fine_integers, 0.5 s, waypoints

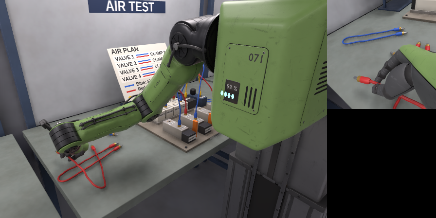R 331 -538 891, 36 -52 -78, -89 -45 -11, 0, tips 20 38 125, 22 57 127, 6 33 91, -10 39 106. Base. Camera 452 212 1361, -55 -74 -39, -80 60 0
33057,-53847,89136,23068,-14801,8961,0,1986,3779,12485,2158,5693,12656,557,3312,9106,-1023,3892,10579,0,0,0

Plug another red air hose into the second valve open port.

33118,-53863,94448,23092,-14828,8965,0,1977,4033,12420,2139,5439,12581,557,3320,9134,-992,3700,10385,-2,0,-4
